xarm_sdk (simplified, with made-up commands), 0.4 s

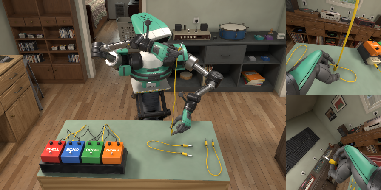R 579 32 581, -1 97 -26, 100 1 0, 3, tips 18 33 107, 20 56 107, 6 45 62, -10 43 56, -22 42 51. L 581 9 115, -7 -70 -71, -100 0 9, 21, tips 15 -22 125, 15 -73 125, 6 -44 74, -10 -40 66, -22 -39 60. Base. Camera 1566 -319 992, -84 14 -53, 18 98 -3
right.set_servo_cartesian([579.3, 31.7, 581.2, -179.6, -74.9, 90.2])
right.set_gripper_position(26)
right.move_thumb(18.4, 32.6, 107.3)
right.move_index(19.8, 55.9, 107.0)
right.move_middle(6.5, 45.2, 62.2)
right.move_ring(-10.1, 42.5, 56.0)
right.move_little(-21.9, 41.6, 50.5)
left.set_servo_cartesian([581.2, 9.3, 115.2, 172.4, -44.1, -84.7])
left.set_gripper_position(189)
left.move_thumb(15.4, -21.8, 124.6)
left.move_index(15.5, -72.5, 125.2)
left.move_middle(6.3, -43.8, 74.0)
left.move_ring(-9.9, -40.0, 66.1)
left.move_little(-21.6, -38.6, 59.6)
base.move(0.0, 0.0, 0.0)

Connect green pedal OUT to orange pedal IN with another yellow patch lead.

right.set_servo_cartesian([579.2, 31.8, 581.3, -179.7, -74.9, 90.2])
right.set_gripper_position(0)
right.move_thumb(18.8, 38.2, 104.6)
right.move_index(20.7, 47.4, 101.9)
right.move_ring(-10.5, 42.0, 56.7)
right.move_little(-21.5, 41.7, 50.4)
left.set_servo_cartesian([580.9, 7.3, 116.2, 172.4, -44.1, -84.7])
left.set_gripper_position(112)
left.move_thumb(15.4, -29.3, 123.1)
left.move_index(15.5, -65.6, 124.4)
left.move_middle(6.4, -43.7, 73.3)
left.move_ring(-9.9, -40.8, 65.0)
left.move_little(-20.8, -38.9, 58.6)
